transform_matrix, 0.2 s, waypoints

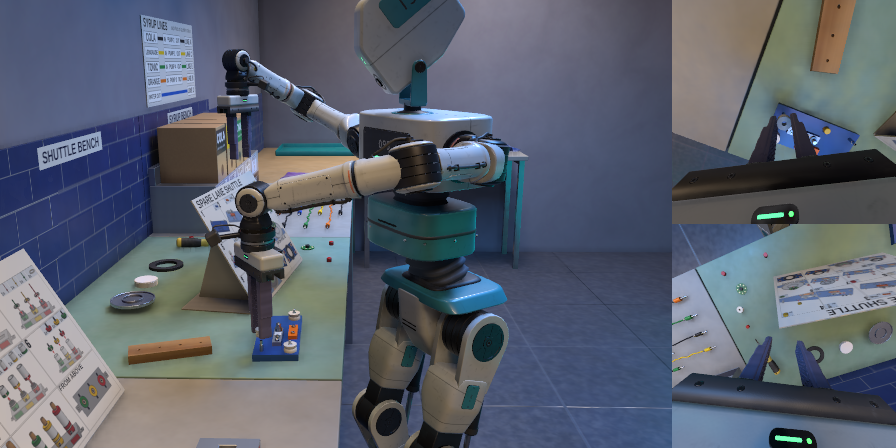R 341 -455 312, 0 1 -100, 86 51 1, 44. L 547 184 60, -1 0 -100, 4 -100 0, 24. Base. Camera 980 1285 565, -46 -85 -24, -88 48 -1
right matrix: -0.510 0.860 0.002 0.341 0.860 0.510 0.013 -0.455 0.010 0.008 -1.000 0.312; gripper: 0.044
left matrix: 0.999 0.045 -0.009 0.547 0.045 -0.999 -0.001 0.184 -0.009 0.000 -1.000 0.060; gripper: 0.024
base: 0.000 0.000 0.000

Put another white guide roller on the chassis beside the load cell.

right matrix: -0.507 0.862 -0.006 0.336 0.862 0.507 0.002 -0.470 0.005 -0.004 -1.000 0.294
left matrix: 0.999 0.043 -0.001 0.549 0.043 -0.999 0.000 0.185 -0.001 0.000 -1.000 0.061; gripper: 0.000
